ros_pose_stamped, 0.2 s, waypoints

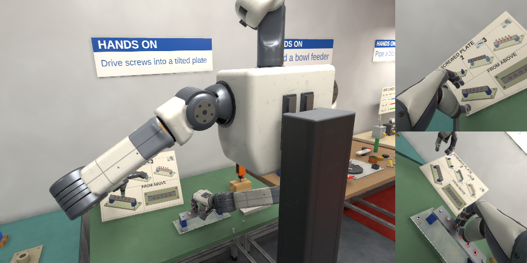R 391 100 89, 51 1 -86, 82 31 48, 5, tips 16 37 124, 24 57 125, 7 57 125, -9 40 63, -21 40 57. L 559 397 194, 42 -3 -91, -90 7 -42, 50, tips 15 -14 124, 23 -79 126, 6 -79 125, -10 -40 66, -21 -39 59. Base. Camera -455 463 701, 88 -40 -26, -43 -90 -5
right_pose: {position: {x: 0.3909, y: 0.1004, z: 0.0886}, orientation: {x: 0.568, y: 0.780, z: 0.158, w: 0.210}}
right_gripper: {position: 0.0045}
right_thumb: {thumb_x: 0.0155, thumb_y: 0.0372, thumb_z: 0.1238}
right_index: {index_x: 0.0238, index_y: 0.0566, index_z: 0.1253}
right_middle: {middle_x: 0.0067, middle_y: 0.0570, middle_z: 0.1249}
right_ring: {ring_x: -0.0095, ring_y: 0.0404, ring_z: 0.0631}
right_little: {little_x: -0.0212, little_y: 0.0398, little_z: 0.0570}
left_pose: {position: {x: 0.5594, y: 0.3969, z: 0.1944}, orientation: {x: -0.663, y: 0.717, z: -0.157, w: 0.149}}
left_gripper: {position: 0.0500}
left_thumb: {thumb_x: 0.0148, thumb_y: -0.0141, thumb_z: 0.1242}
left_index: {index_x: 0.0232, index_y: -0.0791, index_z: 0.1256}
left_middle: {middle_x: 0.0060, middle_y: -0.0791, middle_z: 0.1250}
left_ring: {ring_x: -0.0097, ring_y: -0.0404, ring_z: 0.0660}
left_little: {little_x: -0.0213, little_y: -0.0390, little_z: 0.0594}
base: {forward: 0.0000, left: 0.0000, turn_left: 0.000}

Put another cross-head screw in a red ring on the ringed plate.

right_pose: {position: {x: 0.3924, y: 0.1007, z: 0.0876}, orientation: {x: 0.568, y: 0.779, z: 0.160, w: 0.212}}
right_gripper: {position: 0.0022}
right_thumb: {thumb_x: 0.0154, thumb_y: 0.0388, thumb_z: 0.1234}
right_index: {index_x: 0.0237, index_y: 0.0558, index_z: 0.1251}
right_middle: {middle_x: 0.0067, middle_y: 0.0560, middle_z: 0.1245}
right_ring: {ring_x: -0.0095, ring_y: 0.0404, ring_z: 0.0633}
right_little: {little_x: -0.0210, little_y: 0.0399, little_z: 0.0569}
left_pose: {position: {x: 0.5594, y: 0.3967, z: 0.1946}, orientation: {x: -0.663, y: 0.717, z: -0.157, w: 0.149}}
left_gripper: {position: 0.0502}
left_thumb: {thumb_x: 0.0147, thumb_y: -0.0141, thumb_z: 0.1242}
left_index: {index_x: 0.0232, index_y: -0.0789, index_z: 0.1256}
left_ring: {ring_x: -0.0098, ring_y: -0.0404, ring_z: 0.0655}
left_little: {little_x: -0.0211, little_y: -0.0391, little_z: 0.0594}
base: {forward: 0.0000, left: -0.0001, turn_left: 0.000}
